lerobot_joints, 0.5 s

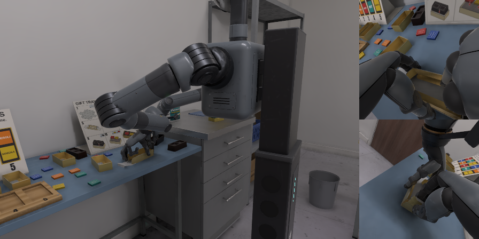R joints 46 53 -64 105 92 -42 -41, 503 -35 849, 1 14 -99, 7 99 14, 0, tips 17 40 122, 24 53 124, 6 54 123, -14 43 57. L joints 52 43 -86 112 26 -86 137, 508 60 825, 4 -22 -98, -72 -68 12, 90, tips 17 6 123, 28 -100 125, 6 -100 125, -13 -40 67. Torso joints 687. Base. Camera -266 852 1229, 54 -81 -21, -83 -55 -2
{"right_j1.pos": 45.9, "right_j2.pos": 52.6, "right_j3.pos": -64.3, "right_j4.pos": 105.2, "right_j5.pos": 92.3, "right_j6.pos": -42.3, "right_j7.pos": -40.7, "right_grip.pos": 0, "right_thumb_x.pos": 17.5, "right_thumb_y.pos": 39.9, "right_thumb_z.pos": 122.4, "right_index_x.pos": 24.1, "right_index_y.pos": 53.3, "right_index_z.pos": 123.9, "right_middle_x.pos": 5.6, "right_middle_y.pos": 54.0, "right_middle_z.pos": 123.4, "right_ring_x.pos": -13.5, "right_ring_y.pos": 42.5, "right_ring_z.pos": 56.6, "left_j1.pos": 52.0, "left_j2.pos": 42.8, "left_j3.pos": -86.0, "left_j4.pos": 111.7, "left_j5.pos": 25.8, "left_j6.pos": -86.5, "left_j7.pos": 137.1, "left_grip.pos": 93, "left_thumb_x.pos": 16.8, "left_thumb_y.pos": 6.4, "left_thumb_z.pos": 123.2, "left_index_x.pos": 28.4, "left_index_y.pos": -99.5, "left_index_z.pos": 124.6, "left_middle_x.pos": 5.6, "left_middle_y.pos": -99.9, "left_middle_z.pos": 124.5, "left_ring_x.pos": -13.1, "left_ring_y.pos": -40.3, "left_ring_z.pos": 66.5, "t1.pos": 687.4, "forward.pos": 0.0, "left.pos": 0.0, "turn_left.pos": 0.0}

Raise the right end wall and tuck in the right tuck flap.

{"right_j1.pos": 44.6, "right_j2.pos": 52.0, "right_j3.pos": -62.5, "right_j4.pos": 104.0, "right_j5.pos": 95.9, "right_j6.pos": -41.9, "right_j7.pos": -45.2, "right_grip.pos": 0, "right_thumb_x.pos": 18.2, "right_thumb_y.pos": 44.1, "right_thumb_z.pos": 121.1, "right_index_x.pos": 24.0, "right_index_y.pos": 50.2, "right_index_z.pos": 122.9, "right_middle_x.pos": 5.6, "right_middle_y.pos": 52.7, "right_middle_z.pos": 122.9, "right_ring_x.pos": -13.4, "right_ring_y.pos": 42.6, "right_ring_z.pos": 56.6, "left_j1.pos": 51.7, "left_j2.pos": 42.9, "left_j3.pos": -85.9, "left_j4.pos": 111.3, "left_j5.pos": 26.4, "left_j6.pos": -85.3, "left_j7.pos": 136.8, "left_grip.pos": 92, "left_thumb_x.pos": 17.0, "left_thumb_y.pos": 6.3, "left_thumb_z.pos": 123.3, "left_index_x.pos": 28.5, "left_index_y.pos": -99.4, "left_index_z.pos": 124.6, "left_middle_x.pos": 5.6, "left_middle_y.pos": -98.8, "left_middle_z.pos": 125.5, "left_ring_x.pos": -13.2, "left_ring_y.pos": -40.3, "left_ring_z.pos": 66.6, "t1.pos": 687.1, "forward.pos": 0.0, "left.pos": 0.0, "turn_left.pos": 0.0}
